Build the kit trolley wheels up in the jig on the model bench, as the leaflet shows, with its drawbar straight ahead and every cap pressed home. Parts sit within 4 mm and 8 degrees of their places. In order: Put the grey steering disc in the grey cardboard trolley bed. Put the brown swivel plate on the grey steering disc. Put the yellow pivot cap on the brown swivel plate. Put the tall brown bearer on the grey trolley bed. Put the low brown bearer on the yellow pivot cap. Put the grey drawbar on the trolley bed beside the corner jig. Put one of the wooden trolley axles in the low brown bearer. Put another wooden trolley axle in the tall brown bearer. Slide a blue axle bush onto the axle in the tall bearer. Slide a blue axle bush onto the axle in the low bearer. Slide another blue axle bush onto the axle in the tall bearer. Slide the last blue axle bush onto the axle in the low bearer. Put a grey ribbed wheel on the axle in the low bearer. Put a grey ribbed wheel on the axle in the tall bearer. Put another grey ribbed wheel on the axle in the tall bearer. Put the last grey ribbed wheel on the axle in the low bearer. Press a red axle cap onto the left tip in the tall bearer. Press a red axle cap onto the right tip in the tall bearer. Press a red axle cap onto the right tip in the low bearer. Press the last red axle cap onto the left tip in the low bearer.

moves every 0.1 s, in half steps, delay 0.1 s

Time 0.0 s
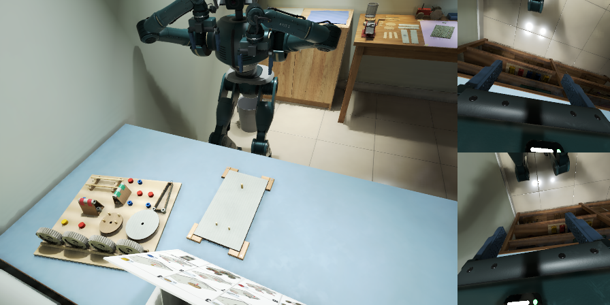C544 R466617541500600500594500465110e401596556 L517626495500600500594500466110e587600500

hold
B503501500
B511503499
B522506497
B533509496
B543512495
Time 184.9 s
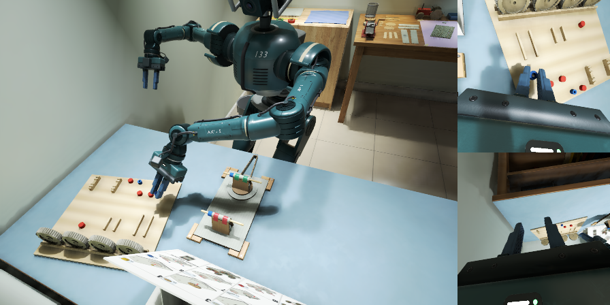C544 R400641506482580443596501470039e445616601 L431658371451579463423481561014e532603381

L554472491528476502500
L554474493528476502500
L554474493527478504500
L554474491527478504500e553488487
L554476491528476502500
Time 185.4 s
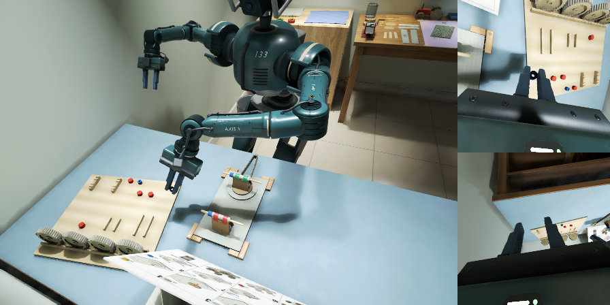C544 R400641506482580443596501470039e445616601 L445651369455585474414466537014e546601376

L554478491528476502500
L551488488528476503500
L550496484528478503500
L547500483528478502500
L549500482528476502500
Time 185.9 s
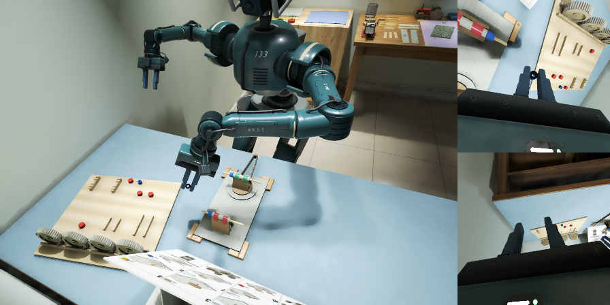C544 R400641506482580443596501470039e445616601 L459647366457589487410457508014e559602375

L549502482527476504500
L547502483527476504500
L547500483528478503500
L547498483528478502500e543502503
L548500480528476502500
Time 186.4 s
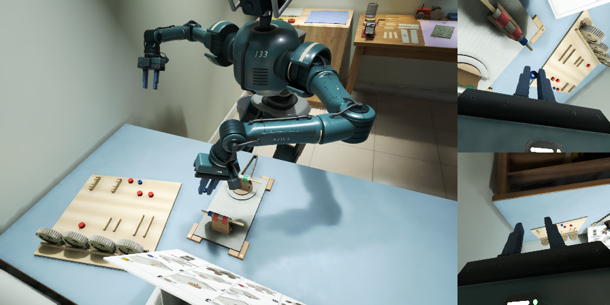C544 R400641506482580443596501470039e445616601 L471647361455589500413456477014e571604375

L548500480527476504500
L549502482528476503500
L547500483528478503500
L545500483528478502500
L544500481526476502500
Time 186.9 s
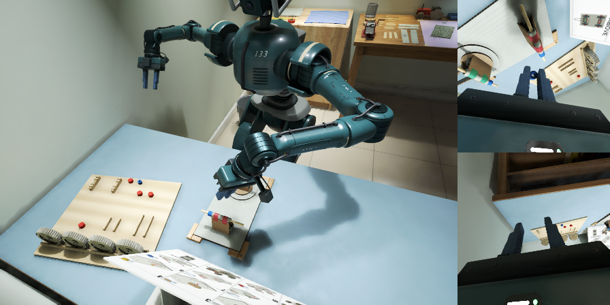C544 R400641506482580443596501470039e445615601 L484647357451586513422463449014e582606377

L544500480527476504500
L542504480528476503500
L534510476528478503500
L526518471528478502500
L523522467526476502500
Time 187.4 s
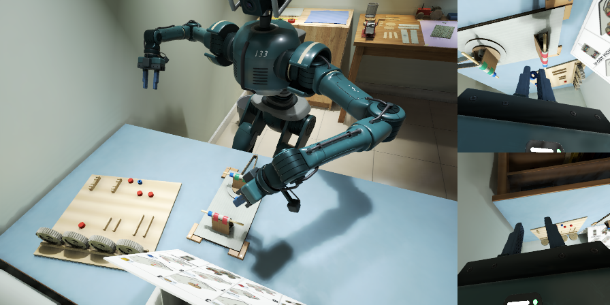C544 R400641506482580443596501470039e445615601 L494649351445580523437477426014e588609378

L521524468527476504500
L521522466527476504500
L519524467526478502500e496504499
Re500500500 L511528475521482501500
L501530485515486501500
